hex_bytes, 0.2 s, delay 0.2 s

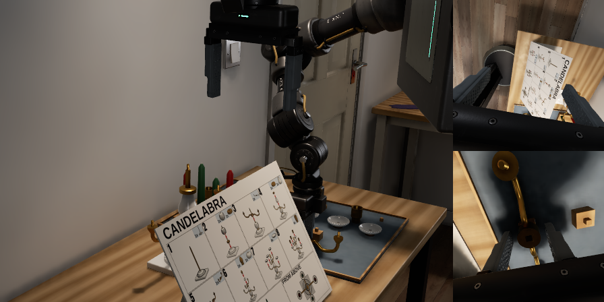R 201 665 1410, 0 100 0, 49 0 87, 50. L 38 199 872, 0 100 0, -83 0 55, 110. Camera 1507, 1 31 95, 100 -3 0

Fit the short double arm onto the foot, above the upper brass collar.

8008008008008008008C5800800800800800800000
